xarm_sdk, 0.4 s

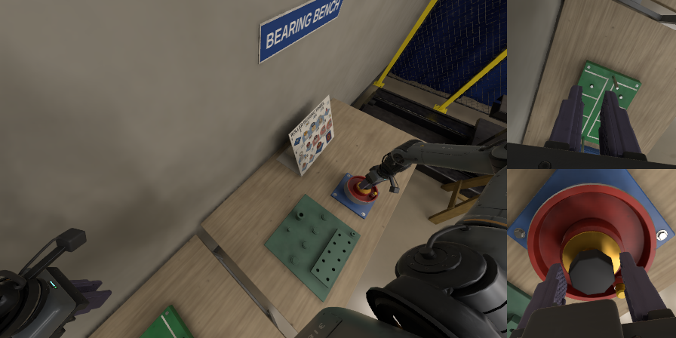R 195 -723 989, 0 0 -100, -35 -94 0, 57. L 358 240 1352, 0 0 -100, -91 -42 0, 21. Base. Head -34 59. Camera 216 -38 1762, 42 -29 -86, -57 -82 0
right.set_servo_cartesian([195.2, -722.9, 989.4, 179.9, 0.0, -20.4])
right.set_gripper_position(518)
left.set_servo_cartesian([358.4, 239.7, 1351.8, 179.9, -0.1, -65.4])
left.set_gripper_position(188)
base.move(0.0, 0.0, 0.0)
head.move(-34.5, 59.1)

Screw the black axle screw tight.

right.set_servo_cartesian([194.4, -722.3, 995.3, 179.9, 0.0, -19.9])
right.set_gripper_position(632)
left.set_servo_cartesian([358.4, 239.7, 1351.9, 179.9, -0.1, -65.4])
base.move(-0.2, 0.0, 0.0)
